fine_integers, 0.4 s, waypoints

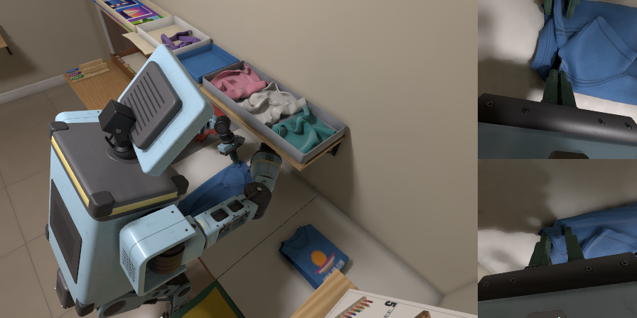R 614 -25 777, -3 21 -98, -99 -14 0, 24. L 586 88 798, 6 -42 -91, -100 -8 -3, 3. Base. Camera 1 -578 1831, 44 49 -75, 77 -64 3
61357,-2461,77700,-22670,19607,2408,2442,58550,8785,79825,20700,-19303,4907,328,0,0,0

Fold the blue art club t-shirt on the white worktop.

60964,-2606,77313,-22593,19573,2385,1478,58616,8825,79830,20662,-19241,4843,0,-11,47,1
